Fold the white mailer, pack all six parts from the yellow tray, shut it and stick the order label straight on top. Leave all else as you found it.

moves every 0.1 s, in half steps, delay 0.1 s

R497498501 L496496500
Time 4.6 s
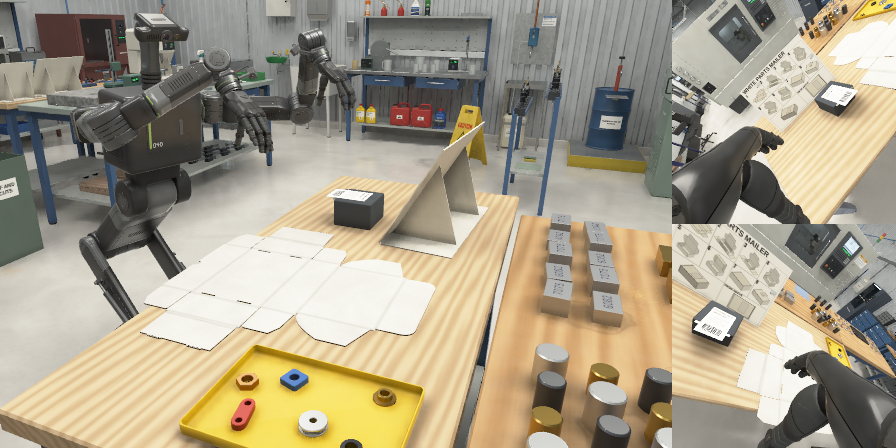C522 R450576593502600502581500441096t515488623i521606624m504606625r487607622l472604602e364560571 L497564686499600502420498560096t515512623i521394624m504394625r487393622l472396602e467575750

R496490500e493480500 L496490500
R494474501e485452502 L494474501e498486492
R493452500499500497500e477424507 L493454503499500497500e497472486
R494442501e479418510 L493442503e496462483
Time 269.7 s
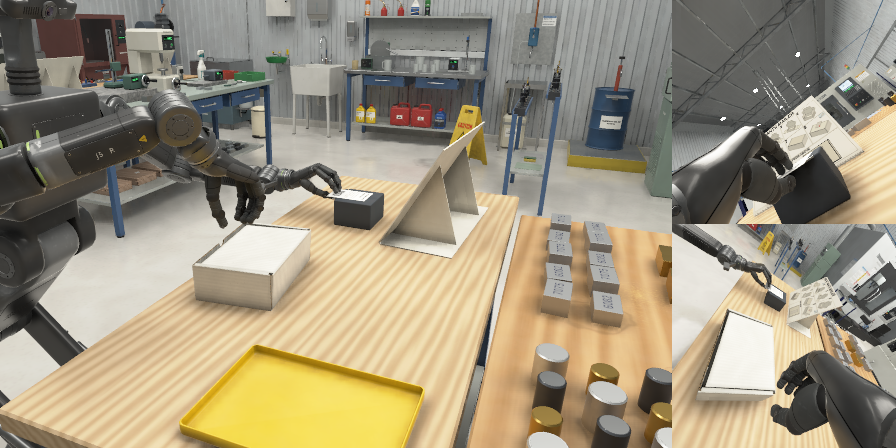C522 R451584475498600502563500577022t515528625i521566625m504565625r487566622l472568609e372555425 L499614608580552469451586517004t515463625i521444626m504444626r488444622l472439610e377607655

Lt500494499m500502499r500505499l500506499
Li500501499l500506499
Lt501494498i500504498m500503498r500505500l500508500
Lt501489496i500508497m500505498r500501499
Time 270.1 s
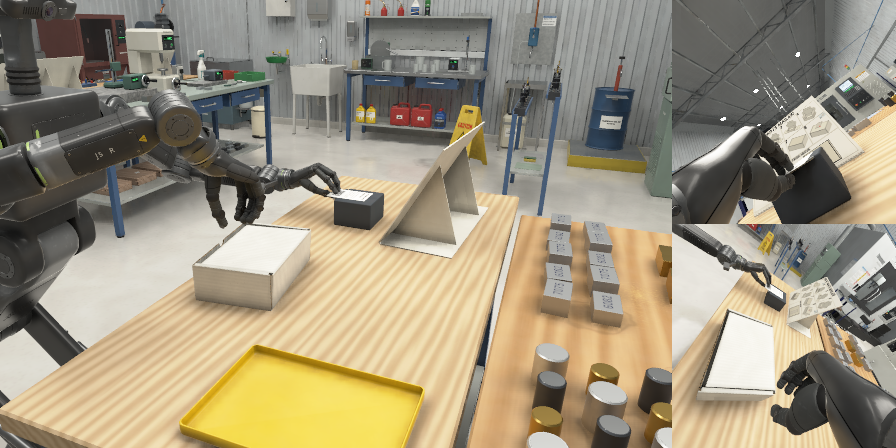C522 R451584475498600502563500577022t515528625i521566625m504565625r487566622l472568609e372555425 L499614608580551469452586517002t515462625i521445626m504445626r487448622l472447609e377607655

Lt502486495i499510497m500506498r500503499
Lt502486495r501503498
Lr501503499
hold
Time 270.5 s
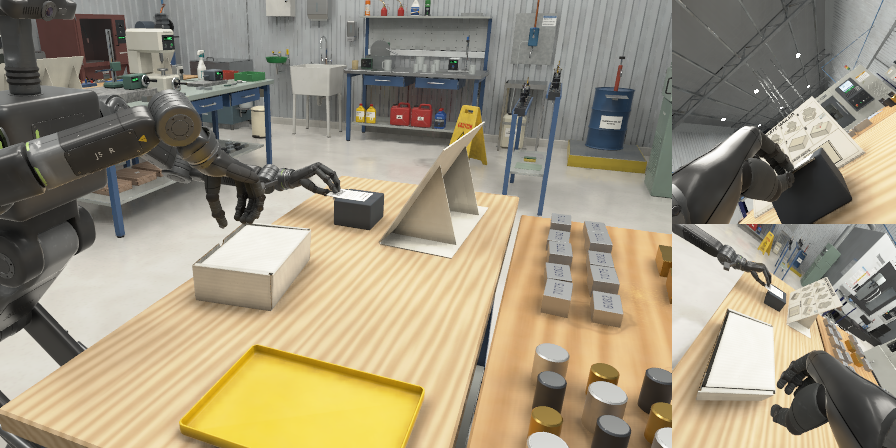C522 R451584475498600502563500577022t515528625i521566625m504565625r487566622l472568609e372555425 L499614608580551469452586517000t515460624i521447626m504446626r488448622l472451609e377607655

L498498499
L496492500
L492482502
L486472503
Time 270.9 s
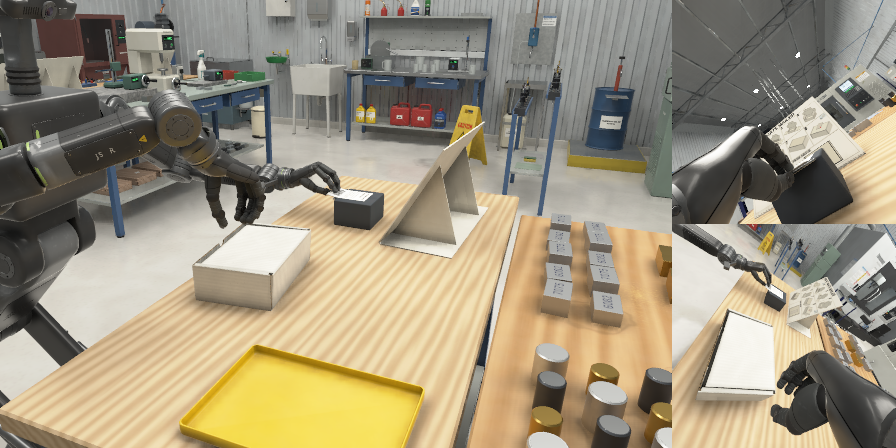C522 R451584475498600502563500577022t515528625i521566625m504565625r487566622l472568609e372555425 L499613608580551469452586517000t515459624i520447626m504447626r488448622l472451609e377607656

L479460508
L472452511
L464446513
L458440511
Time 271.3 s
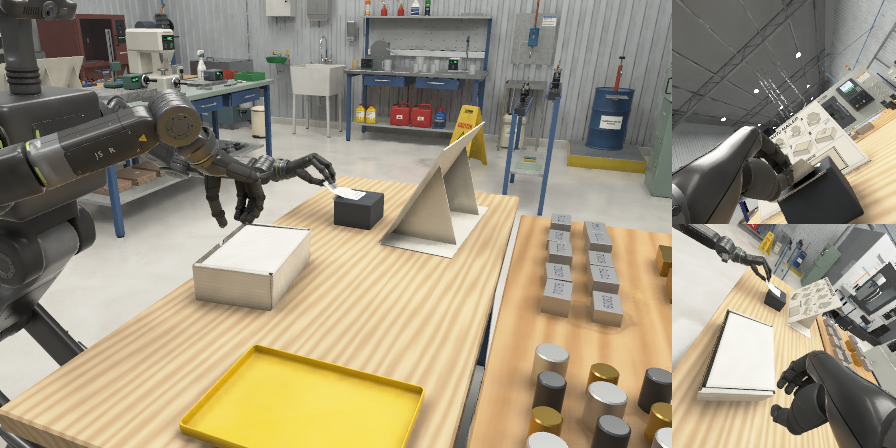C522 R451584475498600502563499577022t515528625i521566625m504565625r487566622l472568609e371555425 L495605610580552469451586517000t515458623i520448626m504448625r488451621l472451609e373604659

L447434502
L440432483500498500500
L435440457
L443458429500496500500t501489496i500509496
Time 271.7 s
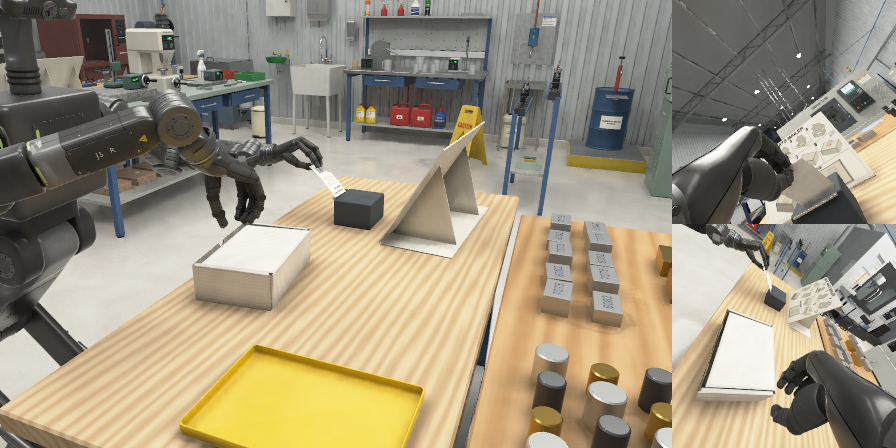C522 R451584475498600502563500577022t515528625i521566625m504565625r487566622l472568609e372555425 L484593607580552469451586517000t515458623i520448626m504448625r488451621l472451609e365606660

L453474409501496498500
L463484398501496498500
L466490396500496500500
L468492397
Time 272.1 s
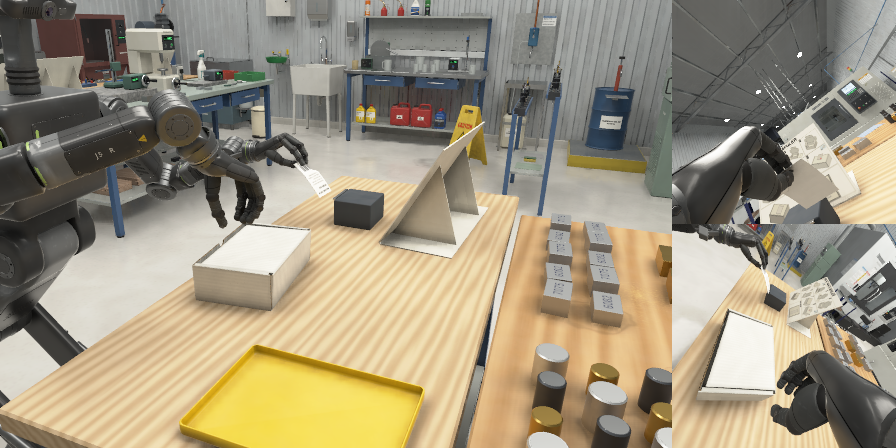C522 R451584475498600502563500577022t515528625i521566625m504565625r487566622l472568609e372555425 L476589589581552472451586516000t515459624i521448625m504447625r488451621l472451609e366623643

L465494398498496499500
L465494398e508550394
L464494397500496500500e505544392
L465492398500496500500e501536390
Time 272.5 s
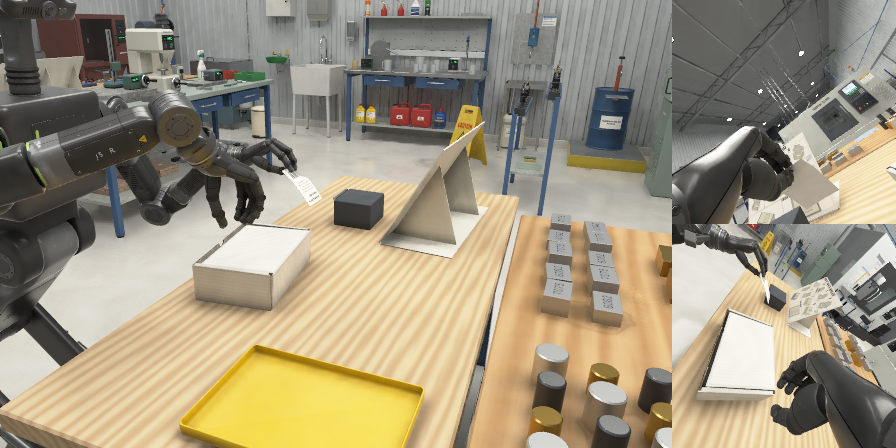C522 R451584475498600502563500577022t515528625i521566625m504565625r487566622l472568609e372555425 L471589571582551474451586514000t515459624i521448625m504447625r488451621l472451609e367631627

L464494399500496500500e499528397
L464494399e503514421
L463494401500498500500e512506444
L465494402500496500500e522500455
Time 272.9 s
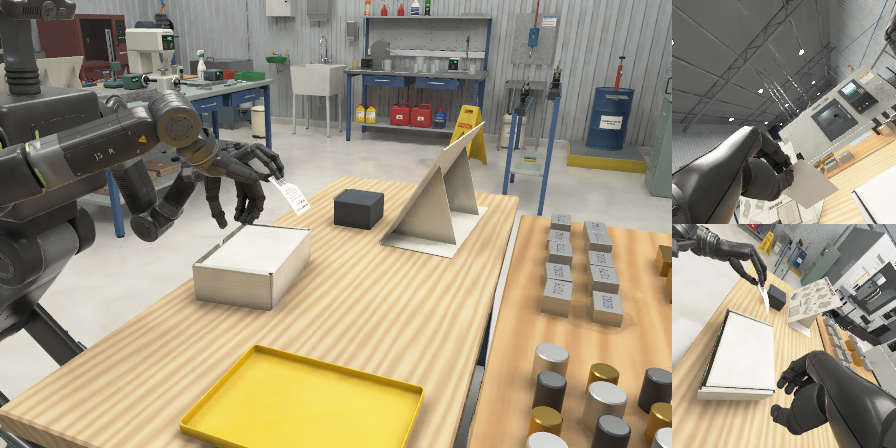C522 R451584475498600502563499577022t515528625i521566625m504565625r487566622l472568609e372555425 L464587549582551476450586513000t515459624i521448625m504447625r488451621l472451609e369637605

L467494403500496500500e528496459
L467494403500496500500e536490461
L467492403e543486461
L466492400500498500500e553482458
